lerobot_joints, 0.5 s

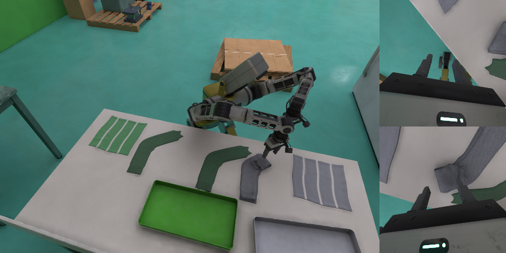R joints 133 -1 -124 70 -41 85 54, 457 -2 892, -1 -10 -99, -2 -99 10, 64. L joints 136 40 -112 106 -57 92 -127, 384 167 908, 1 5 -100, -11 -99 -5, 50. Torso joints 182. Base. Camera 853 -671 1822, -60 30 -74, 46 89 0
{"right_j1.pos": 133.2, "right_j2.pos": -0.8, "right_j3.pos": -124.2, "right_j4.pos": 70.4, "right_j5.pos": -40.5, "right_j6.pos": 85.4, "right_j7.pos": 54.2, "right_grip.pos": 59, "left_j1.pos": 136.1, "left_j2.pos": 39.6, "left_j3.pos": -112.1, "left_j4.pos": 106.2, "left_j5.pos": -56.5, "left_j6.pos": 92.1, "left_j7.pos": -126.8, "left_grip.pos": 45, "t1.pos": 182.3, "forward.pos": 0.0, "left.pos": 0.0, "turn_left.pos": 0.0}

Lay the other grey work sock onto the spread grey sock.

{"right_j1.pos": 133.5, "right_j2.pos": -2.6, "right_j3.pos": -124.0, "right_j4.pos": 69.8, "right_j5.pos": -39.3, "right_j6.pos": 85.4, "right_j7.pos": 57.9, "right_grip.pos": 59, "left_j1.pos": 138.5, "left_j2.pos": 51.0, "left_j3.pos": -113.1, "left_j4.pos": 109.7, "left_j5.pos": -57.4, "left_j6.pos": 95.6, "left_j7.pos": -132.1, "left_grip.pos": 45, "t1.pos": 182.8, "forward.pos": 0.0, "left.pos": 0.0, "turn_left.pos": 0.0}
